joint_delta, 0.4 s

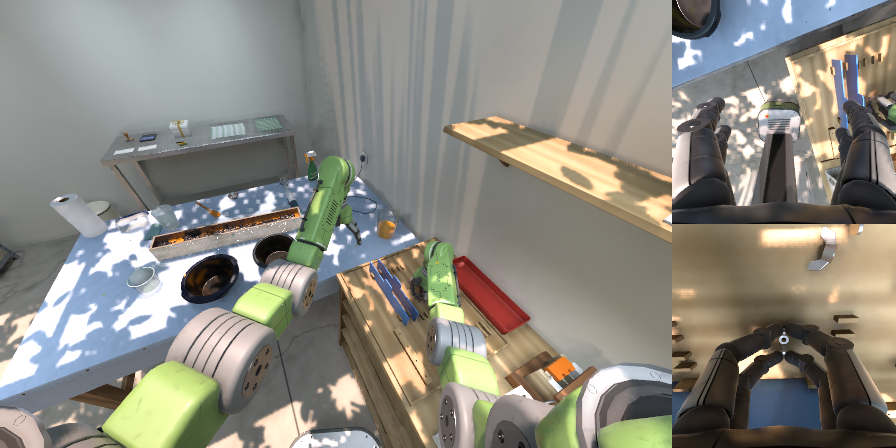R joints 19 18 30 39 147 104 -72, 559 -365 31, 0 0 -100, -94 -34 0, 1, tips 18 -8 145, 18 9 145, -18 8 145, -18 -9 145. L joints -23 65 -12 63 112 157 -135, 635 -38 293, 0 0 -100, 0 -100 0, 126, tips 18 74 147, 18 -74 147, -18 -74 147, -18 74 147. Torso joints 847. Base. Camera 118 -7 849, 73 -4 -69, -6 -100 0

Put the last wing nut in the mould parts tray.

R500500500500500500500510t500494500i500506501m500506501r500494501 B500500500
